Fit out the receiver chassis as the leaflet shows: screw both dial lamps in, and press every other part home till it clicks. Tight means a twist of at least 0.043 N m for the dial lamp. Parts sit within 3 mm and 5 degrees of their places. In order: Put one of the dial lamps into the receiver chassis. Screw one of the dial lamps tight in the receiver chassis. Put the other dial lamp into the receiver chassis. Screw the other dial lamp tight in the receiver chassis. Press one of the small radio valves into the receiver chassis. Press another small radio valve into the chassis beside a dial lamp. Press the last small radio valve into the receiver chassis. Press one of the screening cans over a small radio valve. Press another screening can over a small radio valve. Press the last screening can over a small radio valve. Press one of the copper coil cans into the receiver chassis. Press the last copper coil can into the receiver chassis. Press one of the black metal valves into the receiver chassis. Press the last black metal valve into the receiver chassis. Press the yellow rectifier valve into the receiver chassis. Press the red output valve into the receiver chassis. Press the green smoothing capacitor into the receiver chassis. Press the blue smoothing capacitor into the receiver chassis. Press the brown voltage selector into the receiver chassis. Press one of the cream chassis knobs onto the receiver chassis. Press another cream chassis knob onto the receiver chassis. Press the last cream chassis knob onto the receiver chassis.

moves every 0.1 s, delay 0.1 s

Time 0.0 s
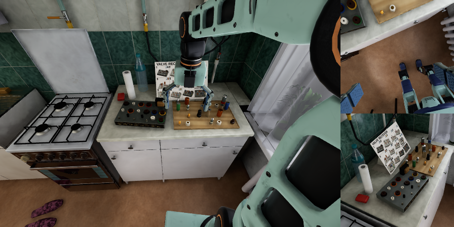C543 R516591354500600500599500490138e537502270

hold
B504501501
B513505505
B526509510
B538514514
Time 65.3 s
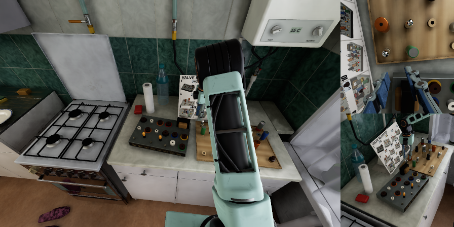C543 R546644399500600499510499400035e527534324

R517515509501486500500
R507513504501490500500
R501507501501495499500
hold
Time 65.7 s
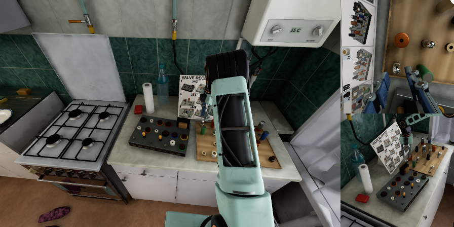C543 R554651404499600500531500405035e534540329

hold
R501499500500500500500
R500500500
R500502500
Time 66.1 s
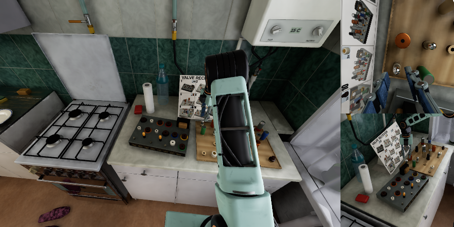C543 R554651404500600500532500405035e534540329

R499510500
R498518500
R498523500
R499522499
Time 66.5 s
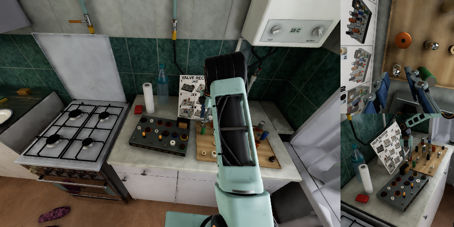C543 R554655404500600500532500405035e534541330

R499516499
R499509500
hold
R500501500
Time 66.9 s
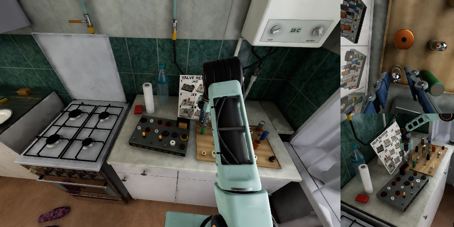C543 R553663404500600500532500405035e533545332

R500500500500500500465
hold
hold
hold
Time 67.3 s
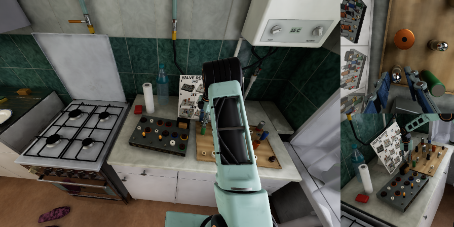C543 R553663404500600500532500405028e534545333

hold
hold
hold
hold
R500490500
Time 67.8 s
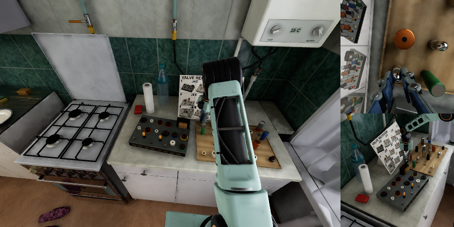C543 R553663404500600500532500405018e534545333

R499479501500499500500
R497469501500496500500
R493463500500492500500
R481457500500488500500
